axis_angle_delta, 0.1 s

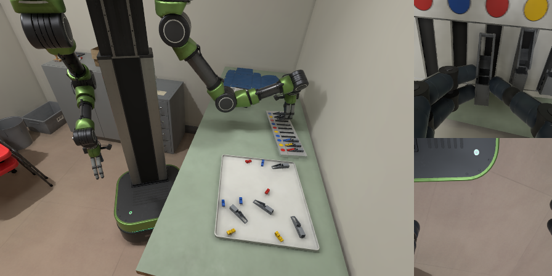R 116 -214 652, 15 3 -99, 98 9 15, 126, tips 0 -75 146, 12 74 147, -12 74 147. L 164 794 873, 8 7 -99, -95 30 -6, 10, tips 0 14 145, 12 -14 146, -12 -13 147. Base. Camera 1002 104 1476, -76 22 -62, 25 97 3

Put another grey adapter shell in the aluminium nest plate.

right position: 0.0 0.0 0.0; thumb: 0.0 0.0 0.0; index: 0.0 0.0 0.0; middle: 0.0 0.0 0.0
left position: 0.0 0.0 0.0; gripper: 0.0; thumb: 0.0 -0.8 -0.3; index: 0.0 0.7 -0.3; middle: 0.0 0.8 -0.3
base: 0.0 0.0 0.0
